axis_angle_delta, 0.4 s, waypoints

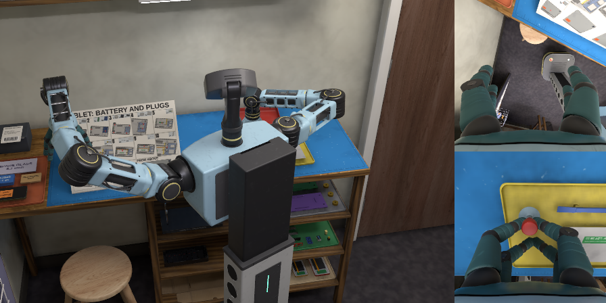R 373 -325 890, 0 0 -100, -38 -92 0, 5, tips 19 -12 130, 19 10 130, -19 10 128, -19 0 128. L 387 409 1158, 0 0 -100, 0 -100 0, 112, tips 19 66 131, 19 -66 131, -19 -66 131, -19 66 131. Base. Camera -1129 838 2227, 66 -46 -59, -57 -82 1

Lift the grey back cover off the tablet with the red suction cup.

right position: 0.8 0.4 3.1; gripper: 0.0; thumb: 0.0 2.4 -1.3; index: 0.0 -3.5 -2.4; middle: 0.0 -3.0 -1.9; ring: 0.0 2.6 -2.0
left position: 0.0 0.0 0.0; rotation: 0.07 -1.00 0.02 0.1
base: 0.0 0.0 0.0
